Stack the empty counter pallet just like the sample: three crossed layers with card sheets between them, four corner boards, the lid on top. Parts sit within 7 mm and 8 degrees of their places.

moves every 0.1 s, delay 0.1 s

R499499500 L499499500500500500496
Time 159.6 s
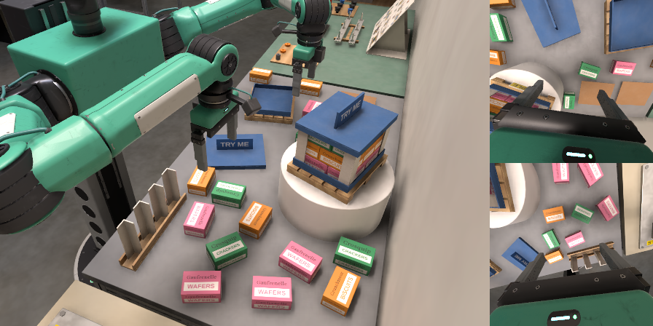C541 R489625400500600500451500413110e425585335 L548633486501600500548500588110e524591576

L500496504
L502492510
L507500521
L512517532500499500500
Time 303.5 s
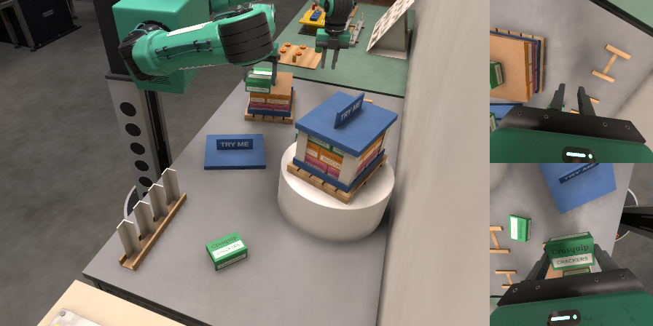C541 R518648526501600498402501519084e504574437 L579651551500600500599500485026e553598640

R507493527501499500500e513495525
R504497520e511500518
R502500511
R500502503
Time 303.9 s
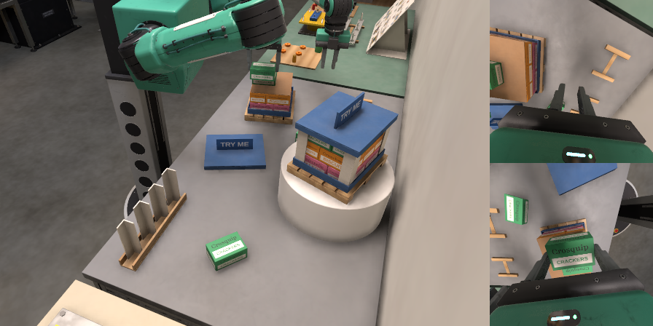C541 R521645539501600499402501518084e511571449 L579650551500600500599500485026e553598640

R499502499
hold
hold
hold
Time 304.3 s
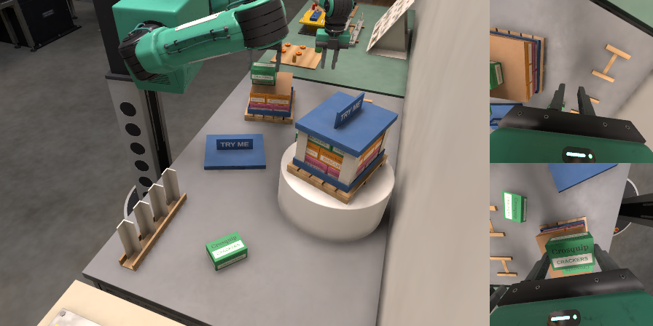C541 R522646540501600499402501518084e512572450 L579650551500600500599500485026e553598640

hold
hold
hold
R498499499
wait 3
R498504500500499500500
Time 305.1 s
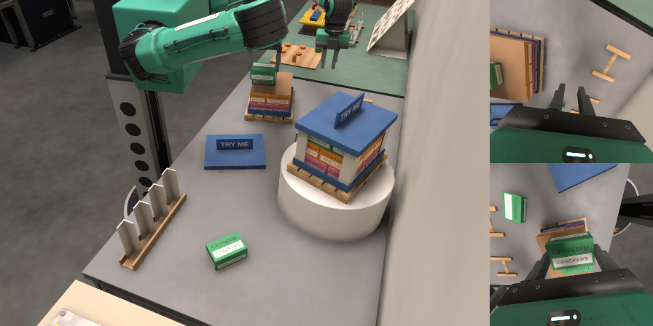C541 R522646539501600499402501518084e511572450 L579650551500600500599500485026e553598640

R497510500501499501500
R498518500
R499525500
R499522501
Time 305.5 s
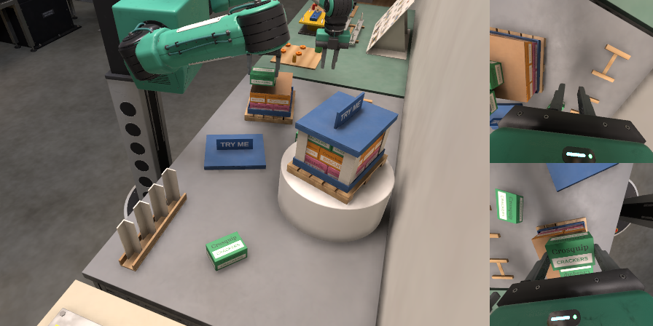C541 R521652539500600500401500517084e513575450 L579650551500600500599500485026e553598640

R499515502
R499508503
R499504502
R499502501
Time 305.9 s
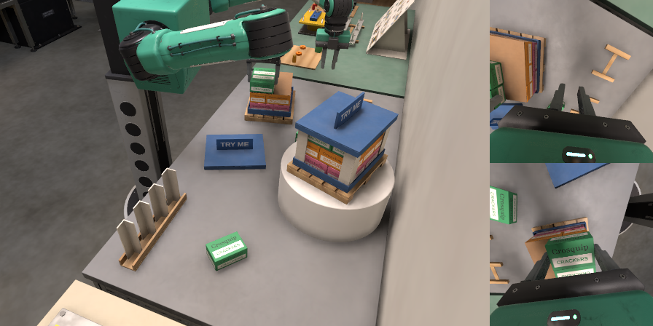C541 R521659540500600500401500517084e515579451 L579650551500600500599500485026e553598640

hold
hold
R499500500500500500522 L499499500500500500540
L499499500500500500540
L499499500500500500540
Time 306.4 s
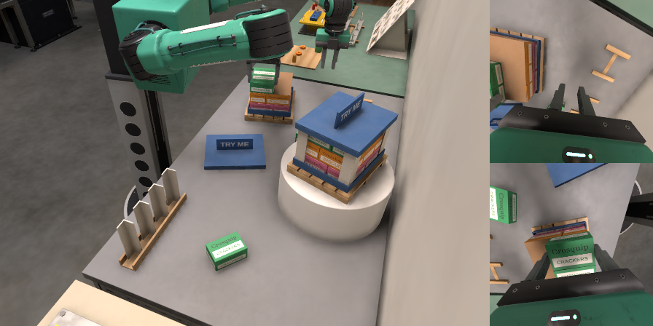C541 R521659541500600500401500517093e516579452 L579650551500600500599500485026e553598640

L499499500500500500540
L499499500500500500540
hold
hold
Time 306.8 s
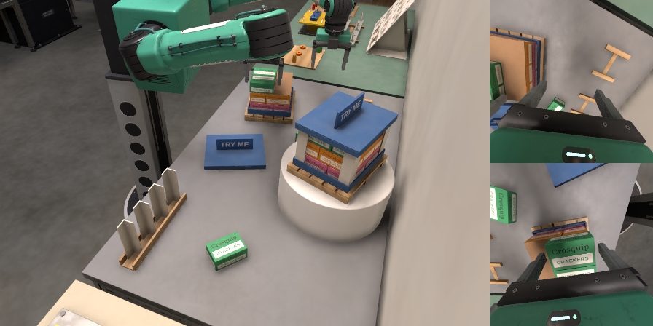C541 R521659541500600500401500517106e516580452 L579650551500600500599500485106e553598640

hold
R498497498 L498498498
R498488494500499500500 L496493493500499500500
R497481486500498500500 L493490485500496500500
R494488467500496500500e479496467 L488501473501486499500
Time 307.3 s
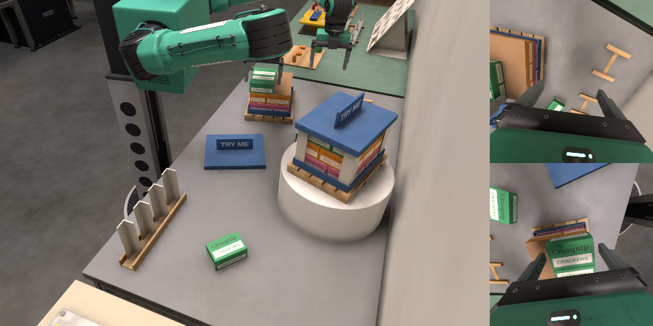C541 R521657540500600500401500516106e515579450 L579649549500600500599500485106e553598639

R490500450500495500500e471505452 L484515462501476499500
R489506441500494500500e464511444 L482523455500471500500
R489507439500493500500e458514445 L482525454500469500500
R489507440500493500500e452516447 L481526456500469500500
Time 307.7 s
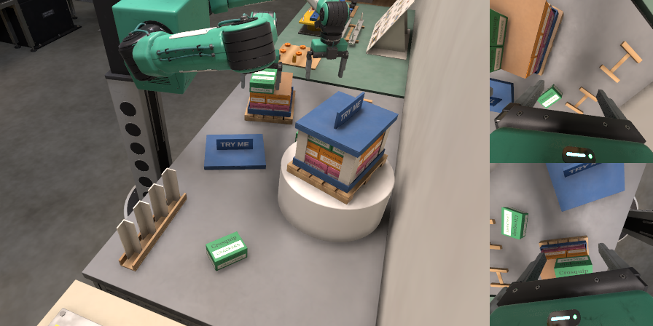C541 R518656520500600500400500509106e502579431 L573654534500600501599500517106e556599626

R488507440500493500500e446519449 L481526457499469500500
R489507440499493500500e442520453 L483524460499471499500
R489507440499493500500e439522460 L485523464500474499500
R490507441499493500500e437523466 L487521470500477500500
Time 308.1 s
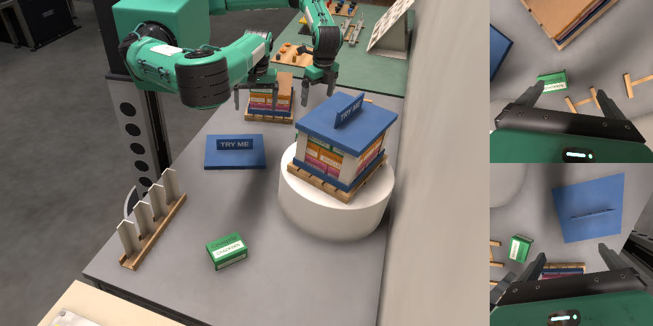C541 R513659493500600501400500498106e478587409 L565666515500600500581500559106e556603608

R490507441499493500500e435523472 L490518476499481500500
R490506441499493500500e434523478 L492516483499487500500
R490506441499494500500 L495513490500492500500
R490507440498494500500 L497509496
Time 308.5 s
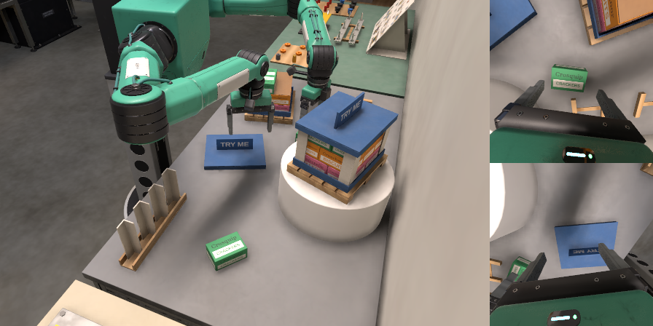C541 R508663467500600501401500487106e448598396 L561675504500600500561500580106e555608597

R491507440498493500500 L498505499
R491506440499493500500
R491506439499493500500
R490506439499493500500
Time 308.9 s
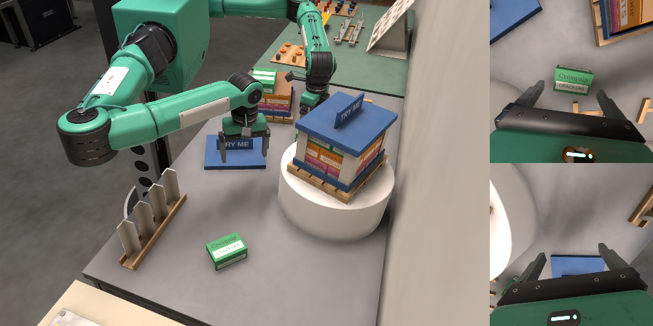C541 R503666440499600501403500477106e422609394 L560678502500600501558500581106e555610595

R490506439499493500500
R491506439499494499500 L500499501
R491506440498494499500e480509506
R491506442498493500500e487508504
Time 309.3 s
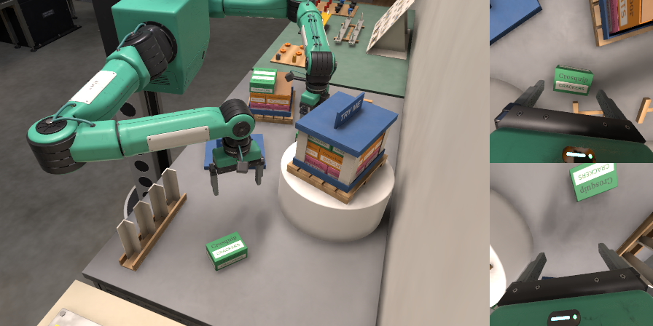C541 R498670413500600501406500467106e406615396 L560678502500600501558500581106e555610595

R492505446499494500500e492507503
R493505453499495500500
R494504461499496500500
R497507474499497500500
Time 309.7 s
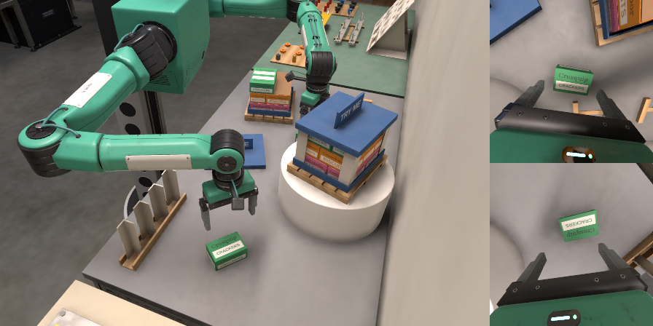C541 R494673390500600501409500458106e401618398 L560678502500600501558500581106e555610595

R499509485499498500500
R499507494
R499504499
hold
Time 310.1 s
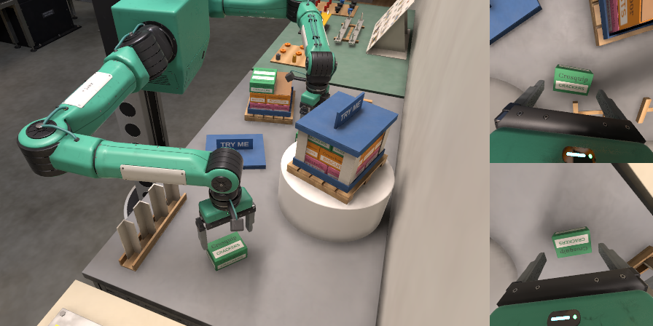C541 R492677382499600500411499455106e401618398 L560678502500600501558500581106e555610595

hold
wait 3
R500498502
R501498503
R500498502
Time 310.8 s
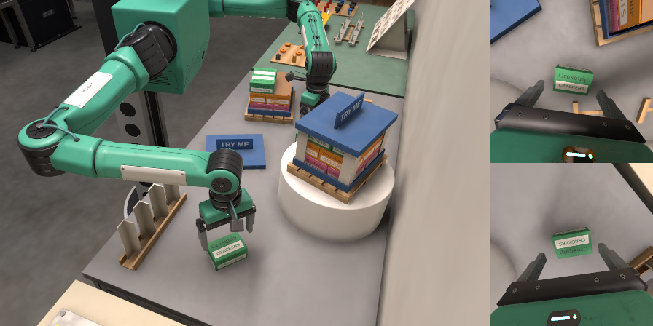C541 R493677382499600500410499456106e401618398 L560678502500600501558500581106e555610595

hold
hold
L500508502499500499495
L500517503
L500519503
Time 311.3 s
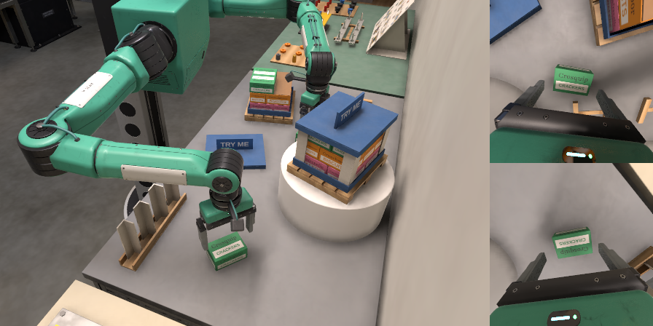C541 R493677382499600500410499456106e401618398 L560678502500600500558500581106e555611595

L500517502500499500500
L499514501
L499511501e499503496
Re502500499 L499505501e499501497
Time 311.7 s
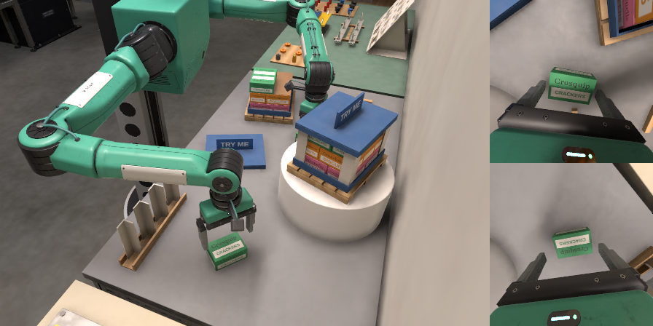C541 R493677382499600500410499456106e401618398 L560687503500600500558500582101e555615595

hold
hold
hold
hold
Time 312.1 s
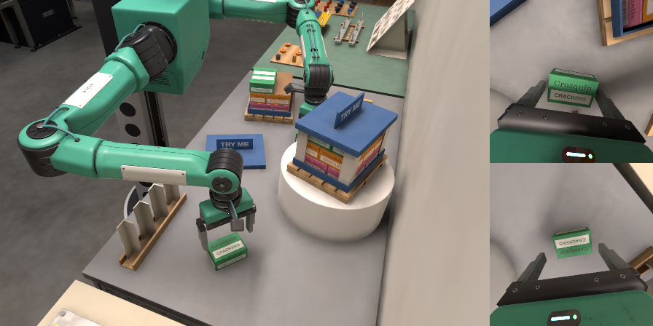C541 R493677382499600500410499456106e401618398 L560689503501600500558500582101e555615595

hold
L499500501500500500477
hold
hold
hold
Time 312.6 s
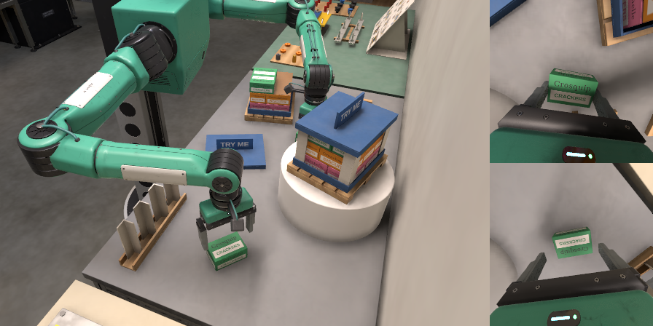C541 R493677382499600500410499456106e401618398 L560689503500600500558500582085e555615595

L499491501
L499478502500500500492
L499463503500504500500
L497452505500511500500e500473506
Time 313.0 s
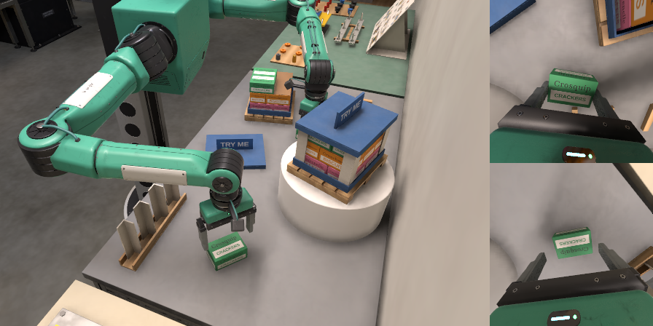C541 R493677382499600500410499456106e401618398 L560683503500600500558500581085e555613596

L494448510500517500500
L491447517500519500500
L487450525500519500500
L482457534500519500500
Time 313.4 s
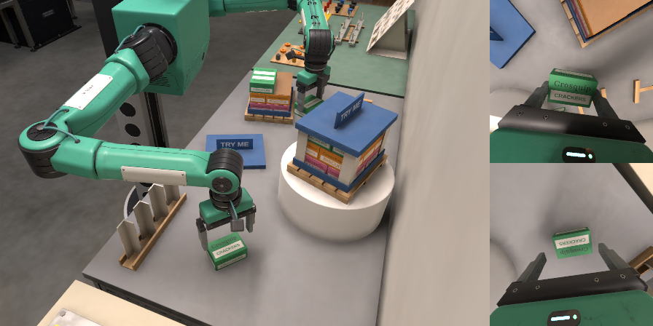C541 R493677382499600500410499456106e401619398 L557660508501600500577500564084e555602601

L478467542500519500500e500482537
L475477547500519500500e499487542
L473487550501519501500e498494543
L473493552501519501500
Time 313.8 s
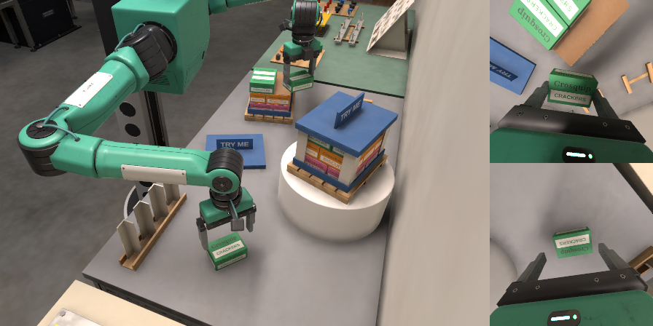C541 R493677382499600500410499456106e401618398 L548648526501600499592499540084e555594618

L473496552501519501500
L472498553501519501500
L473498550501519500500
L475499546500517500500e488503542
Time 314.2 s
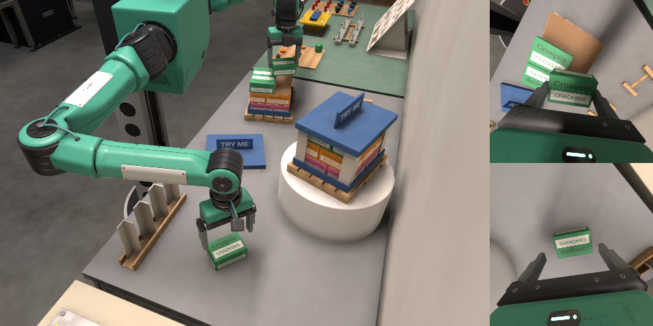C541 R493677382499600500410499455106e401618398 L537646549501600500599499511084e553594639

L478499541501515501500e488503537
L481500536501513501500e488504531
L485502529501510500500e490505525
L488504522500507500500e491504519
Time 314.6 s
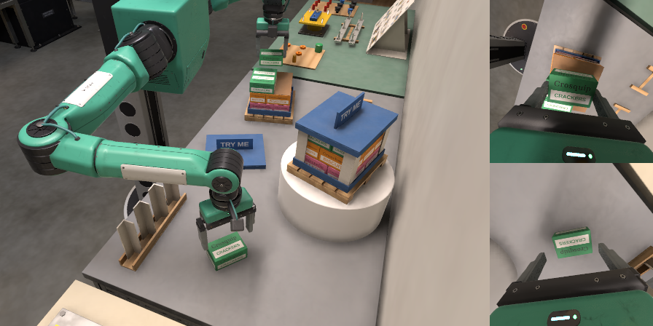C541 R493677382499600500410499456106e401618398 L528646565501600500599499490084e548595655

L492504514500504501500
L496503507
L499503502
hold
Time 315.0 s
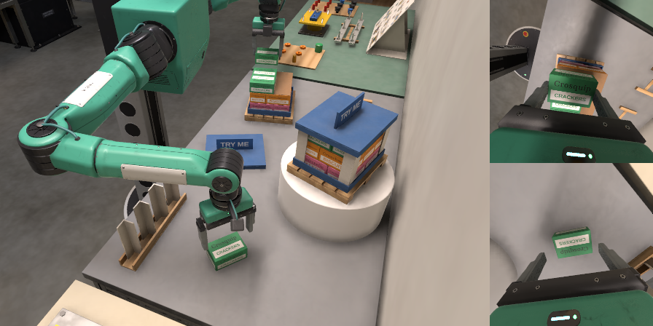C541 R493677382499600500410499456106e401618398 L526647570500600500599500485084e545597661

hold
hold
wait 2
R498508501500500500495 L499503501
R497516500499499499500 L498507500
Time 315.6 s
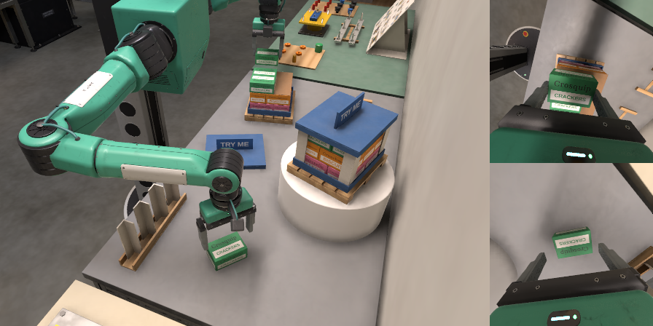C541 R493677382499600500410499456106e401618398 L526648570500600500599500485084e545597661

R497518500 L498516500
R498516500 L499524500
R499513501 L499523500
R499510501 L499515500
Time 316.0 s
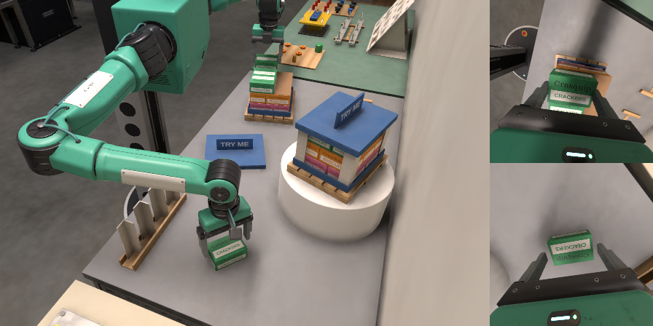C541 R492685382500600499411500455101e401617398 L525655569500600500599500485084e546601661

R499505501500500500500 L499508499
L499505499
hold
hold
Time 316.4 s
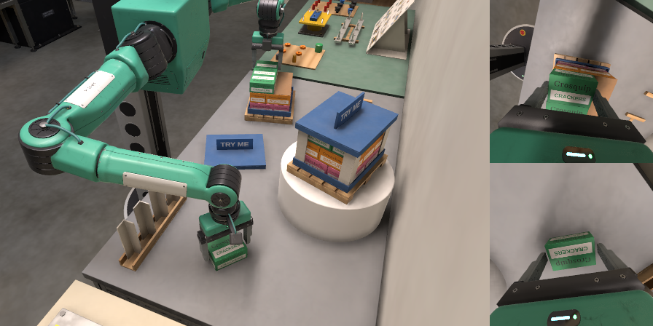C541 R492688382500600499411499455101e401617398 L525660568500600500599500485085e547604660

hold
hold
R499498501500500500477 L499500501500500500519
hold
hold
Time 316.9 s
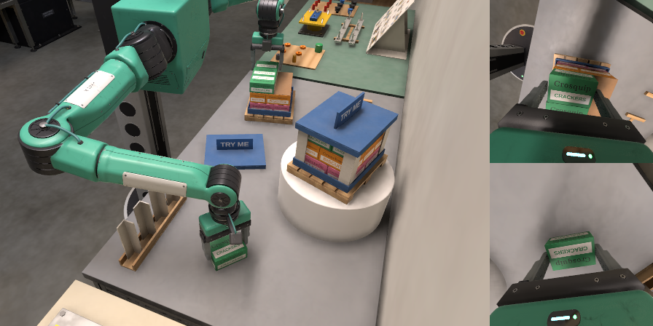C541 R492688382500600499411499455086e401617398 L525660568500600500599500485103e547604660

hold
R500491501 L500493504
R500477502500500500492 L502481509
R500462506500498500500e498504501 L506477522
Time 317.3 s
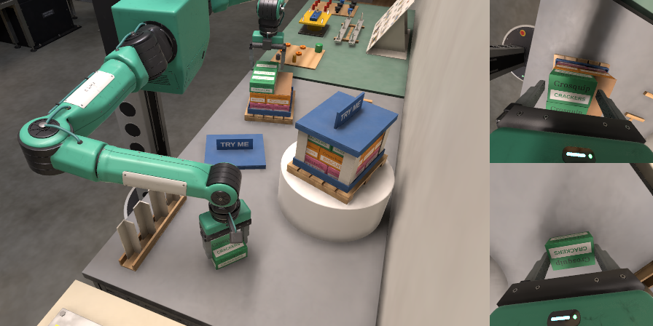C541 R492686382500600499411499455085e401617398 L526658569500600500599500485104e546604660

R501451511500494500500 L512482539
R505449521500492500500 L516490550499500500500e462500554
R509454533500492501500 L518496554
R512464543500491501500 L517499551
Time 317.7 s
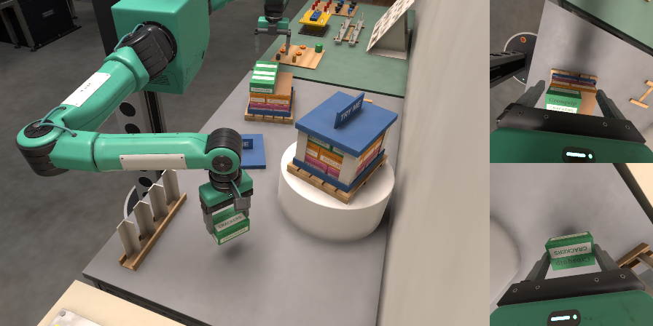C541 R494666388500600500415500447085e400618398 L532651587500600499599499485104e535602678

R515474550500491500500 L516500546
R515483555500491500500 L513499539
R515489558501491500500 L511499533
R516493558501491500500 L507500522500500500500
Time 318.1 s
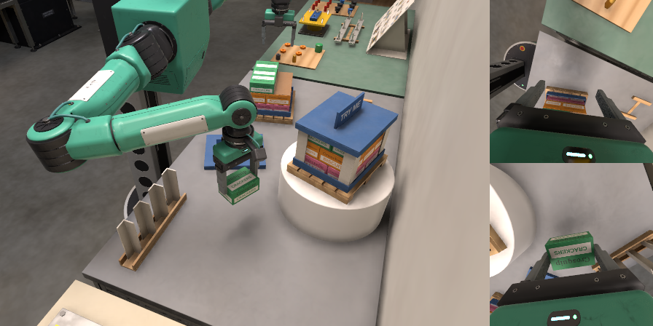C541 R500655410500600499423499436085e408614396 L539651606500600499599500485104e518606695

R516495558501491500500 L503500510
R516495558501491500500e541479498
R516494557501491500500
R516493558501491500500
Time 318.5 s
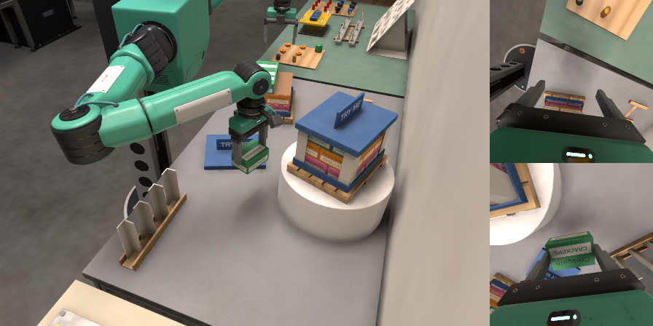C541 R508653435500600499432499426085e423607394 L541651610500600499599500485104e512607699

R516495559501491500500
R516495558501491500500e556475510
R516494558501491500500e558473515
R516494558501491500500
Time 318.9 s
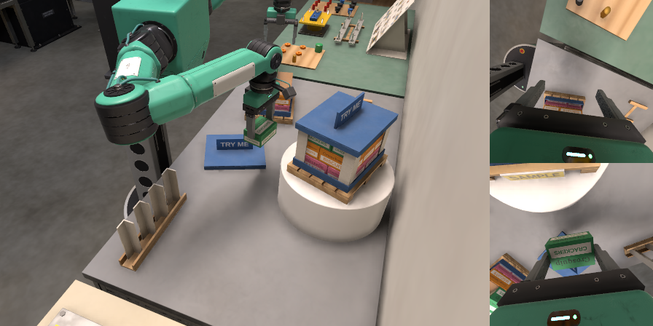C541 R516651460499600499443499418085e446596396 L541651610500600499599500485104e513607699

R516495558501491500500
R516495558501491500500
R517494559501491500500e558481534
R516494558501491500500e554482538
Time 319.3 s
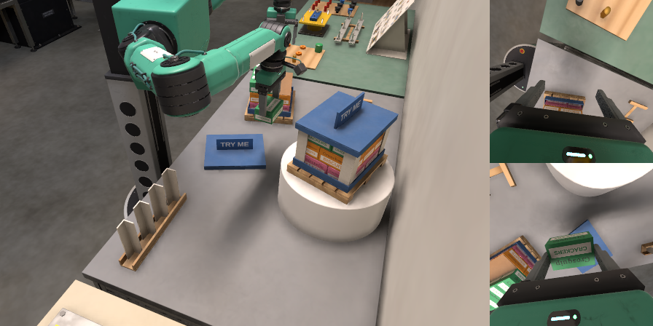C541 R524648485499600499455499411085e472587406 L541651610500600499599500485104e513607699

R516494558501491499500e551486540
R516494558501491500500e548489543
R516495557501491500500e545491546
R516495555501492500500e540495546
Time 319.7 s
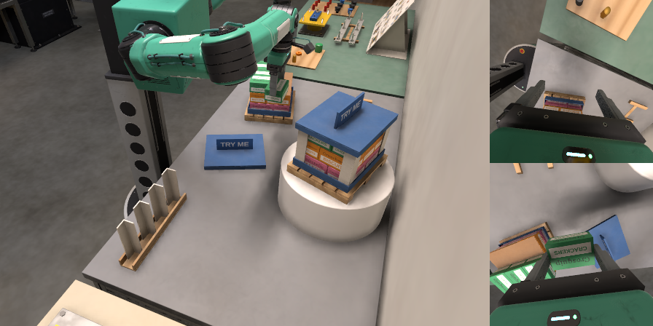C541 R532646511499600499468499405085e494580423 L541652610500600499599500485104e513607699

R515495552501492499500e534496545
R513496546501493499500e528498541
R511497539501494500500e523500537
R508500531501495500500e517501529
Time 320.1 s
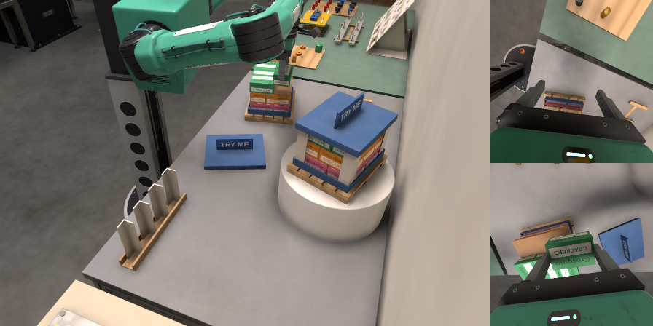C541 R538644532499600499478499402085e510577443 L541651610500600499599500485104e513607699

R506502523501496499500
R504503515
R501503506
R499502500
